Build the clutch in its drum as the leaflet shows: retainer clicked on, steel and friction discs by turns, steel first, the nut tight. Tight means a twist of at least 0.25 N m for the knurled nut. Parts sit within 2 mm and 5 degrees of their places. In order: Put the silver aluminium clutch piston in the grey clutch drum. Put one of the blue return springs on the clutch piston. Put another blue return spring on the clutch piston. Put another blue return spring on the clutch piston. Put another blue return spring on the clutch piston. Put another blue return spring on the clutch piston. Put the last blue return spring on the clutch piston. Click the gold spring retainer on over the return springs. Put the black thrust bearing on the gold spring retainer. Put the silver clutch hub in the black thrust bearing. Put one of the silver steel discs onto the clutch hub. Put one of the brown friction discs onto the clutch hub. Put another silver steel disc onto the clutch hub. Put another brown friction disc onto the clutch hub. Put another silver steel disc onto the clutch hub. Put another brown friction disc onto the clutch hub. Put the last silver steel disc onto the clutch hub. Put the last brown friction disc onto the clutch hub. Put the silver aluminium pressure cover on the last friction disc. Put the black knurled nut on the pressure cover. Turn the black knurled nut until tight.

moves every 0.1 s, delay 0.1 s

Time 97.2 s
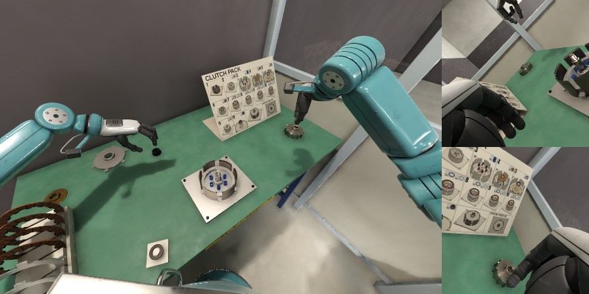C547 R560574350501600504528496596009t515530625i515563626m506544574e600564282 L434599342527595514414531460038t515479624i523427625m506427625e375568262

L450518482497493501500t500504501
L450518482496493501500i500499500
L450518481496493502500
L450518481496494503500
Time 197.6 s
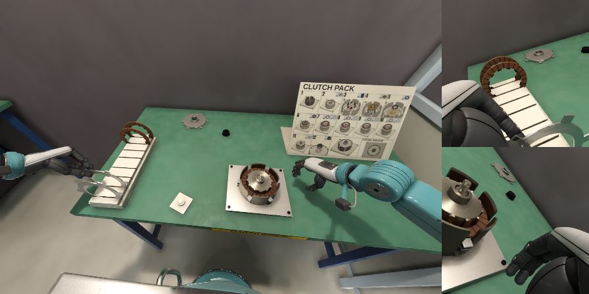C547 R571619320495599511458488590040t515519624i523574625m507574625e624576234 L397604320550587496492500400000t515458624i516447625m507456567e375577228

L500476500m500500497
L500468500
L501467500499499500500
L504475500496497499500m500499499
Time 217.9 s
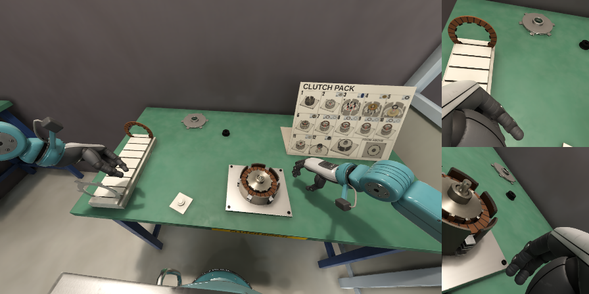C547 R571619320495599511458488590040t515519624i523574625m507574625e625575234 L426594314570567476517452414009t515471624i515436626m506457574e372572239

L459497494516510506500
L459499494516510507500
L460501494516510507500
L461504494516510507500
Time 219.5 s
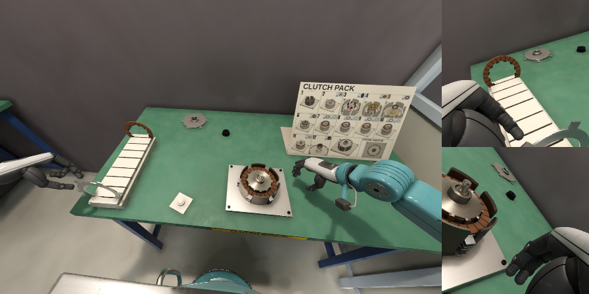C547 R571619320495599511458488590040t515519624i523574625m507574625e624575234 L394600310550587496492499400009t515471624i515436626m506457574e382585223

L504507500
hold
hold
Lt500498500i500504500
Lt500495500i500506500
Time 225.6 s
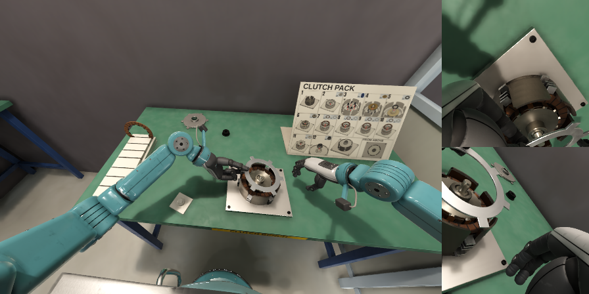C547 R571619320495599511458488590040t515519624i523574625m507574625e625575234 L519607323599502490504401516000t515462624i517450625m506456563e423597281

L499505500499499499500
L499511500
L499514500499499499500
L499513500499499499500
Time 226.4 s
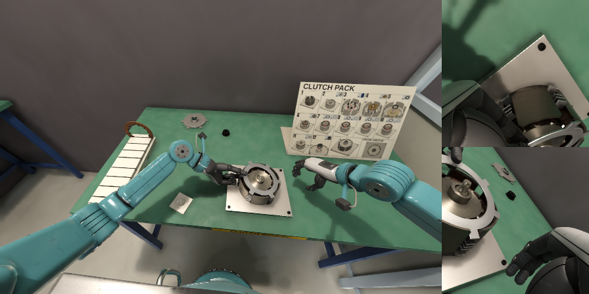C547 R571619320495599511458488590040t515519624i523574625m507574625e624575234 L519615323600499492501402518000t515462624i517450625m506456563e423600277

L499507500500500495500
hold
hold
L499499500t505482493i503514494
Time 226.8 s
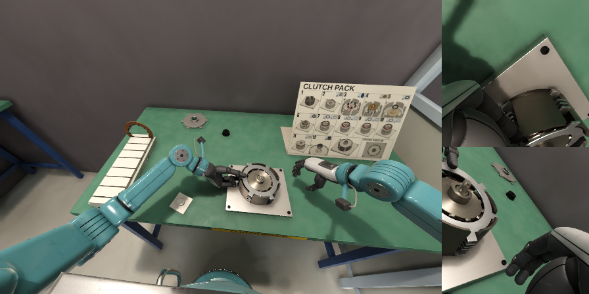C547 R571619320495599511458488590040t515519624i523574625m507574625e625575234 L519617323599494491495402518000t515462624i517450625m506456563e423601275

L499498500t502493498i501506498
L499498501t499501500i499500500
L498497502t498502500i497500500
L497498501501500502500t500502500i499499500
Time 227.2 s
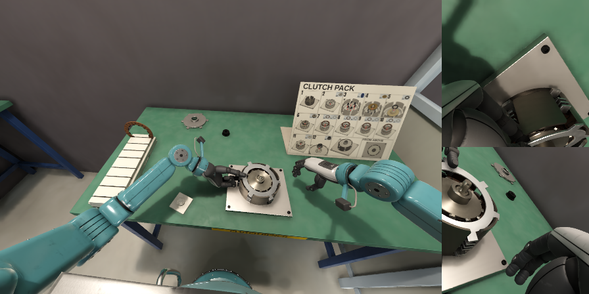C547 R571619320495599511458488590040t515519624i523574625m507574625e624575234 L518617323599494492495402518000t516462624i518448626m506456563e423601275

L494498501502500504500t500502500i499499500
L488498501505501509500t500505500i498494500m500500501
L482497502508502513500t500510499i497482499m500501505
L478494503508502513500t500508500i497478498m500500506
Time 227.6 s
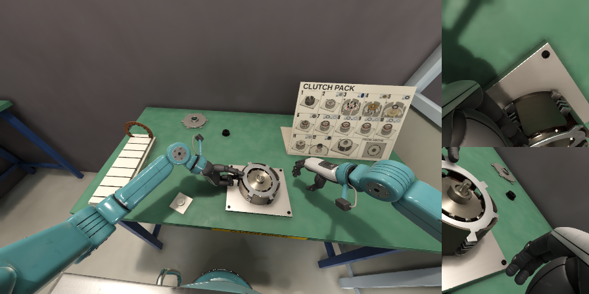C547 R571619320495599511458488590040t515519624i523574625m507574625e624575234 L516616323600500491502401514000t515466625i517448626m506456563e421600276

L475491503507502509500t500503500i498481496
L466488504508504508500i500496499m500500502
L456487506511507508500i501505501m500500502
L448488507514509508500i501508502m500501505
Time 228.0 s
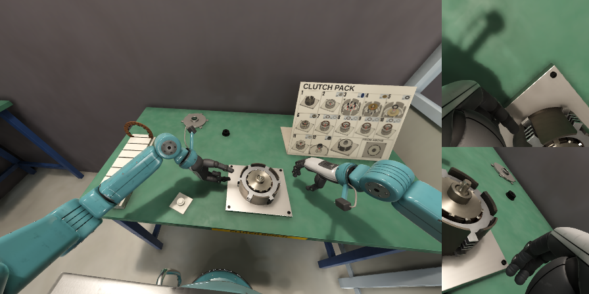C547 R571619320495599511458488590040t515519624i523574625m507574625e624575234 L504613324598517489517402502016t515472624i514426624m506456569e412595279

L445491506514509509500m500500502
L444493505514510509500i500503500m500500502
L444494504514510509500m500500502
L443495504514510509500
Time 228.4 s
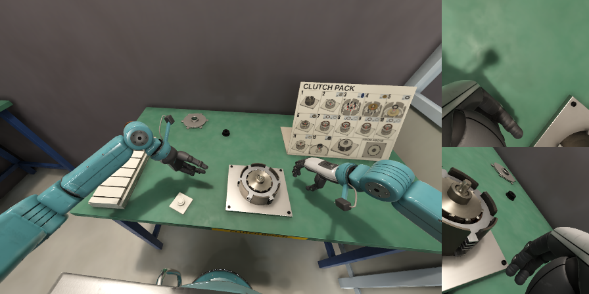C547 R571619320495599511458488590040t515519624i523574625m507574625e625575234 L482610327593532482528406479012t515472624i515434626m507456572e397587277

L446495504514510509500
L456495503511508507500
L468497502508506505500
L483498502504503503500
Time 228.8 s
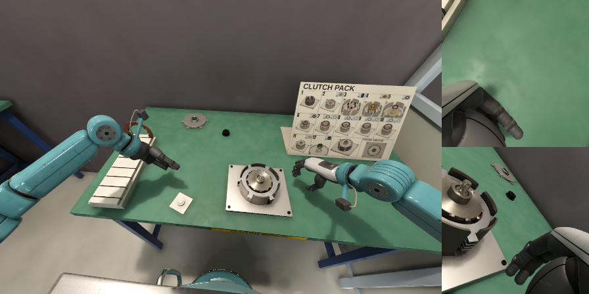C547 R571619320495599511458488590040t515519624i523574625m507574625e625575234 L460608328585547477535416458011t515472624i515434625m507457574e385578270

hold
hold
hold
hold
B501500499
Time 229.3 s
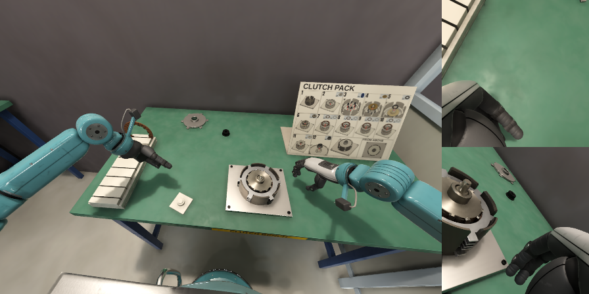C547 R571619320495599511458488590040t515519624i523574625m507574625e625575234 L455608329583550477536419454011t515472624i515434625m507457574e382576269

B506501489
B514502472
L500501501 B523503456
B529503446
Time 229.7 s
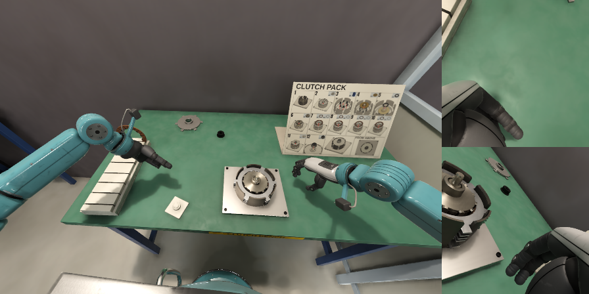C547 R571618320495599511458488590040t515519624i523574625m507574625e624575235 L455608329584550477536419454011t515472624i515434625m507457574e382576266

B531502443
B527502449
B520502463
B510501481
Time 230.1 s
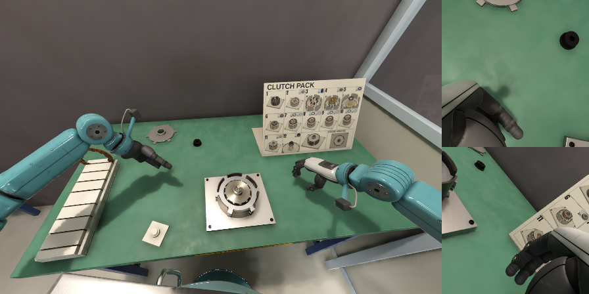C547 R571619320495599511458488590040t515519624i523574625m507574625e624575234 L455608329583550477536419454011t515472624i515434625m507457574e381576265

hold
hold
hold
hold
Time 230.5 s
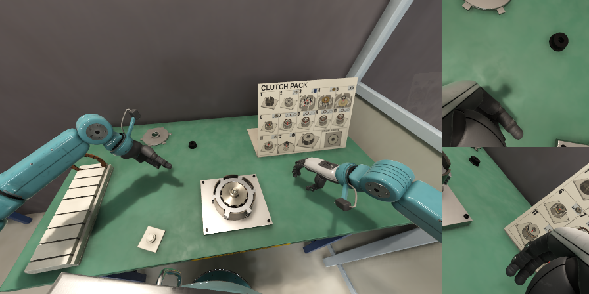C547 R571619320495599511458488590040t515519624i523574625m507574625e624575234 L455608329583550477536419454011t515472624i515434625m507457574e382576269

hold
hold
L490496502503502498500t500499500i500501500
L478493505507504495500t500497499i500503499
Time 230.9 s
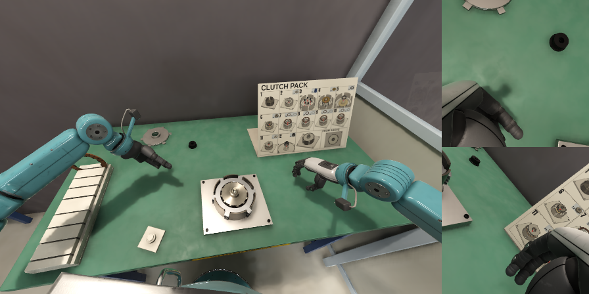C547 R571619320495599511458488590040t515519624i523574625m507574625e624575234 L455608329584550477535419453011t515472624i515434625m507457574e382576269

L466491508511505493500t501492498i501508498m500500498
L459491509514506492500t500499500i500501500m499500500
L455490510516506492500t500502501i500498501
L453490510517506493500m500500501
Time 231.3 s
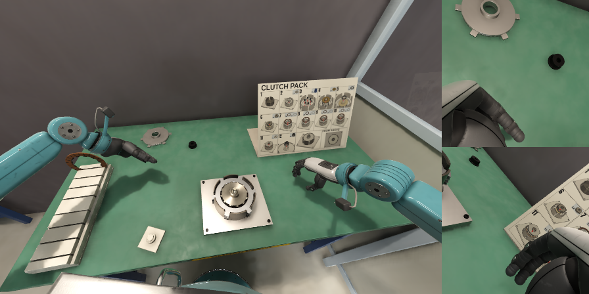C547 R571619320495599511458488590040t515519624i523574625m507574625e625575234 L441604332587545478523425438005t515468624i516438625m506457573e376571261

L452490509517505496500
L451490508518505498500
L451489506518504501500
L451489504518504504500
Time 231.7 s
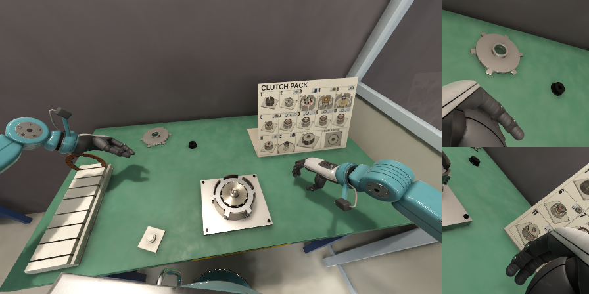C547 R571619320495599511458488590040t515519624i523574625m507574625e625575234 L420599336588545483514442420009t515470624i516436625m506457574e371565253

L453488502517503507500
L455490501515503509500
L457492500513502512500
L460494499512502514500
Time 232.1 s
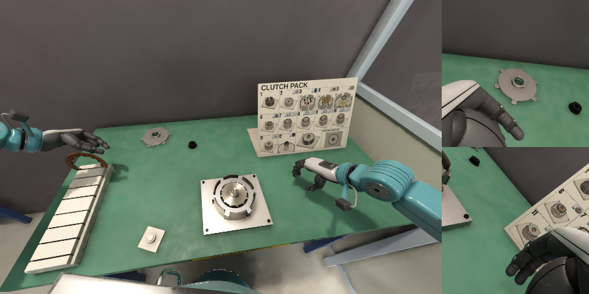C547 R571619320495599511458488590040t515519624i523574625m507574625e625575234 L401595338582557491515464408009t515470625i516436625m506457574e369563247

L463496498511502515500
L465499498510503516500
L467501499508503517500
L469502499507502517500
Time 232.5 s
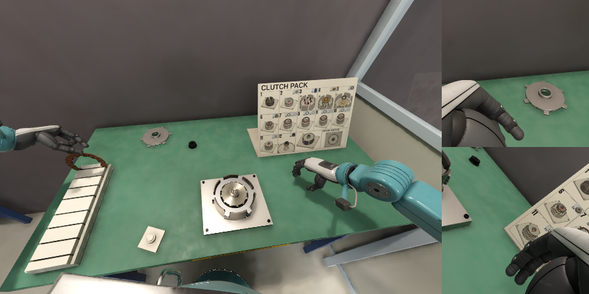C547 R571619320495599511458488590040t515519624i523574625m507574625e625575234 L384595337567574499518483403009t515470625i516436625m506457574e368563244

L471504499506502517500
L473505498505503517500
L476505499504503517500
L480505499504502514500
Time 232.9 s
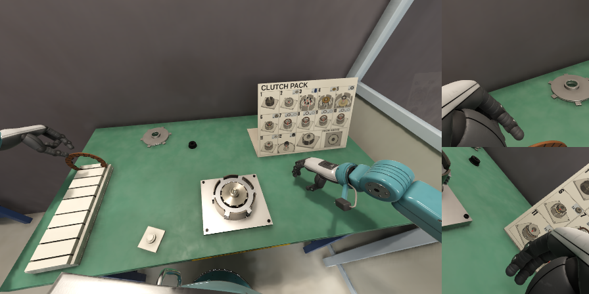C547 R571619320495599511458488590040t515519624i523574625m507574625e625575234 L372597337547588504517496402009t515470625i516436625m506457574e368563242

L489503499502501509500
L496501500
hold
hold
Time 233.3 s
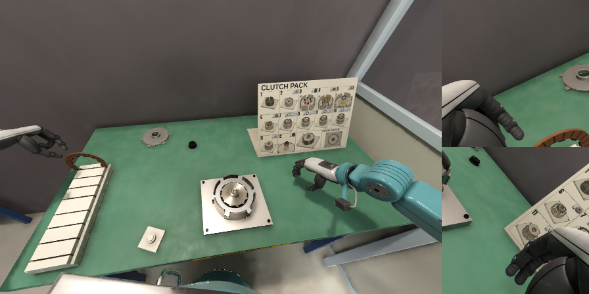C547 R571619320495599511458488590040t515519624i523574625m507574625e625575234 L367598337537593506516500401009t515470625i516436625m506457574e368563241

hold
L503506501501500499500
L506512502
L507516502
L506514501
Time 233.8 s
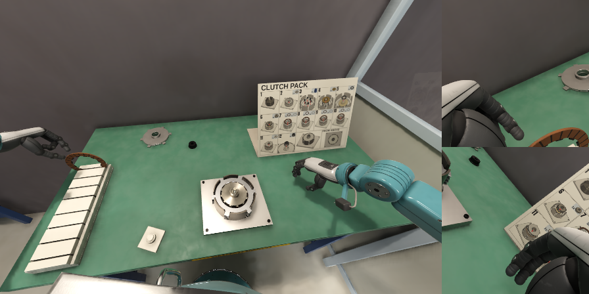C547 R571619320495599511458488590040t515519624i523574625m507574625e625575234 L368600338538592507516501401009t515470625i516436625m506457574e369564241

L503509501
hold
L500500500
hold
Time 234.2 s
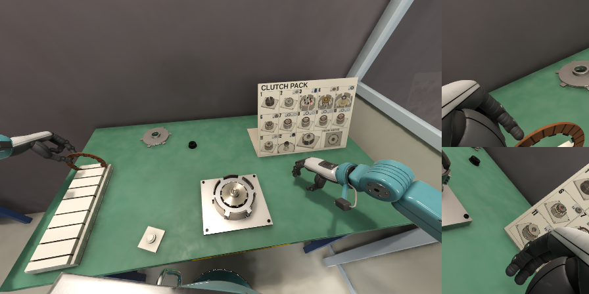C547 R571619320495599511458488590040t515519624i523574625m507574625e624575234 L370604338538592507516501401009t515470625i516436625m506457574e369565241

hold
Lt500494500i500505500
hold
Lt500494500i500505500
Lt500495500i501505500
Lt500495500i501505500
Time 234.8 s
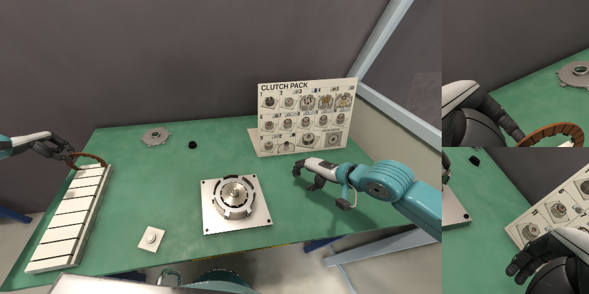C547 R571619320495599511458488590040t515519624i523574625m507574625e625575234 L370604338538592507516501401001t515465625i516441626m506457574e369566241

Lt500495500i501505500
Lt500495500i501505500
Lt500497498i500504498
Lt501492496i501509496m500500498
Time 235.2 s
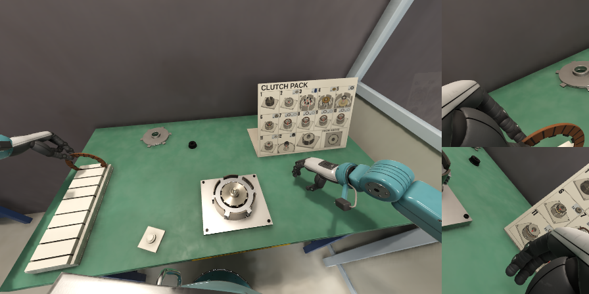C547 R571619320495599511458488590040t515519624i523574625m507574625e625575234 L370604338538592507516501401000t515461625i517445626m506457574e369566241

Lt501487494i502513494m500500497
Li502512495m500500497
Lt501488496m500500497
L500493500m500500497
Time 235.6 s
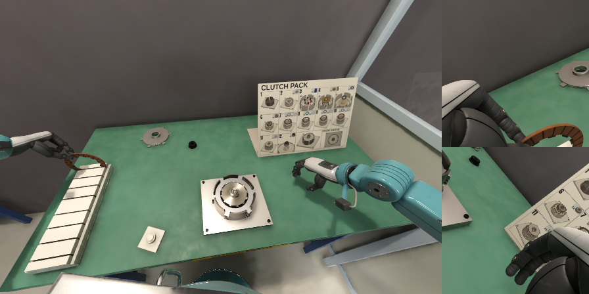C547 R571619320495599511458488590040t515519624i523574625m507574625e625575234 L370604338538592507516501401000t515460624i516447625m506457571e369566241

L500482500m500500497
L500473500
L501469500m500500497
L503475499499498497500
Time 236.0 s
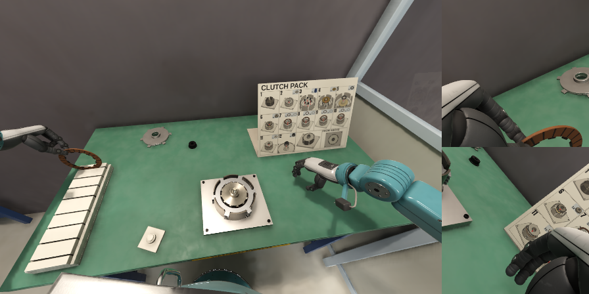C547 R571619320495599511458488590040t515519624i523574625m507574625e625575234 L370597338538592507516501401000t515460624i516447625m506457568e368564241

L506487498496495492500m500500497
L512498495493492489500e499497498
L520504492491490488500m500499498e500500495
L529507489490490487500e501504492
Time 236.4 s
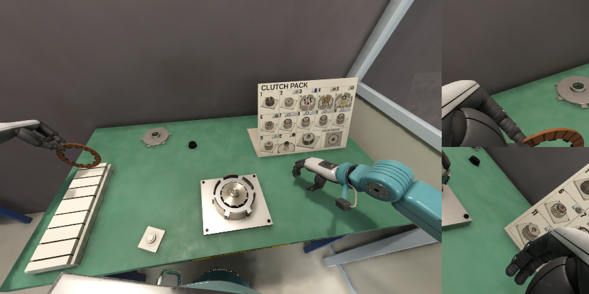C547 R571619320495599511458488590040t515519624i523574625m507574625e625575234 L374592336548588504524492403000t515460624i516447625m507456565e368561241

L536510488489491486500
L540512487488491487500
L542513486487491487500
L544512485487491487500
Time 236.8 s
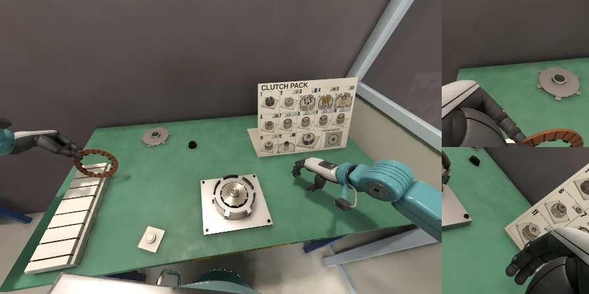C547 R571619320495599511458488590040t515519624i523574625m507574625e625575234 L390596331563578498533471410000t515460624i516447625m507455564e368564238

L546512485486491488500
L546511486486491488500
L546510487486491488500e499497503
L547508487486490488500e498494505
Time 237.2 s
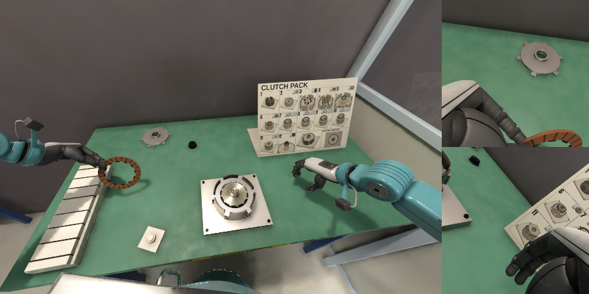C547 R571619320495599511458488590040t515519624i523574625m507574625e624575234 L409600324576565493538448423000t515460624i516447625m507455564e369565236

L547506487485490489500
L546505488485491489500
L546503489485491489500
L547500489485491490500
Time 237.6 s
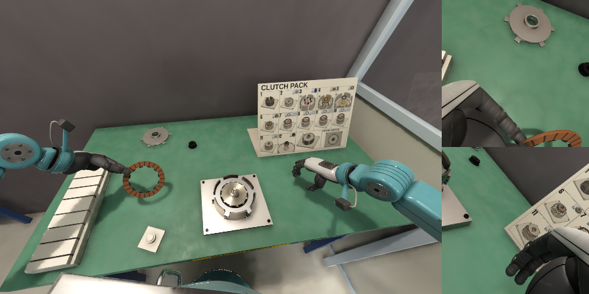C547 R571619320495599511458488590040t515519624i523574625m507574625e624575234 L429602319586551492537428442000t515460624i516447625m507455564e368562240

L547498489485491490500
L547496490485490490500e506509521
L548494491485490490500e513527520
L551491491484490490500
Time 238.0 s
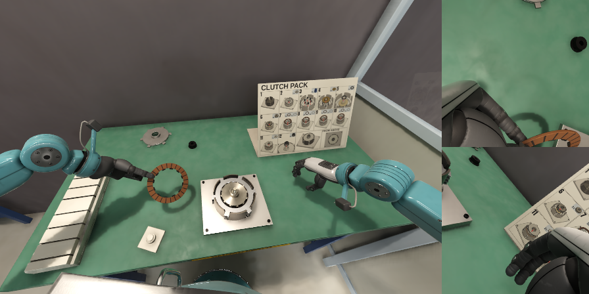C547 R571619320495599511458488590040t515519624i523574625m507574625e624575234 L449601314593537495533413464000t514460624i516447625m507455564e368561248

L552490491484490491500
L553489491485490491500t503488496i502511496m500500499
L554488491485491491500
L556490491485491491500
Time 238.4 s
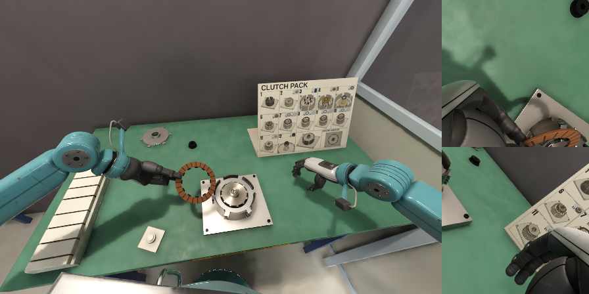C547 R571619320495599511458488590040t515519624i523574625m507574625e624575234 L471596311597524502524404489000t515460624i516447625m507455563e377576258

L557494491485490491500
L549505491486490492500
L536520493488492494500
L520530496492495496500
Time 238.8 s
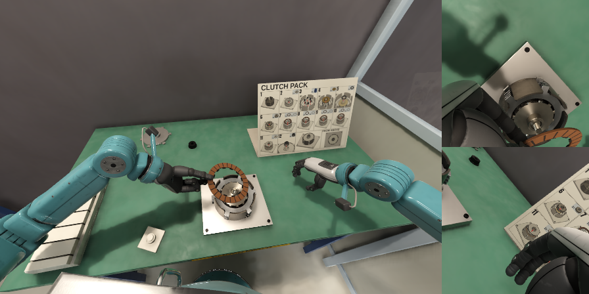C547 R571619320495599511458488590040t515519624i523574625m507574625e624575234 L493596307598514511513402512000t515460624i517447625m507455563e393589267

L508530498
L501521499
L500510500
hold
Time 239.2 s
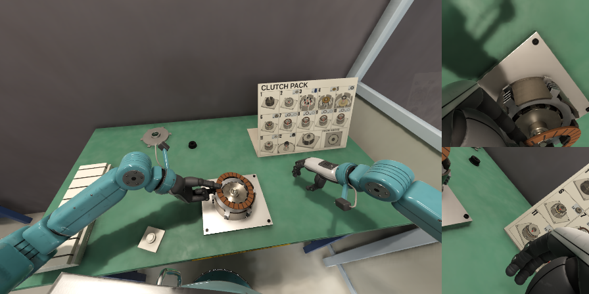C547 R571619320495599511458488590040t515519624i523574625m507574625e625575234 L497606307598512513510402517000t515460624i517447625m507455563e397595263

hold
hold
L500506499501496496500
L500512499502492492500
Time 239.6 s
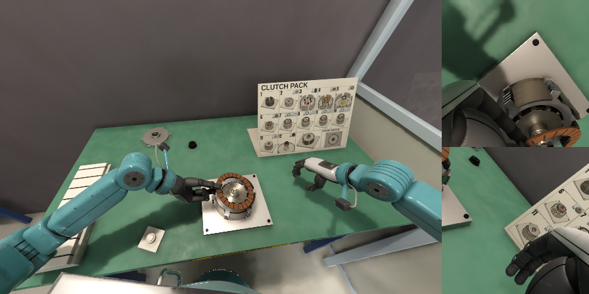C547 R571619320495599511458488590040t515519624i523574625m507574625e625575234 L497607307598512514509402517000t515460624i517447625m507455563e397595263

L500514498501493492500
L500513499501496495500
L500513501500500497500
L500511501499502499500t504487496
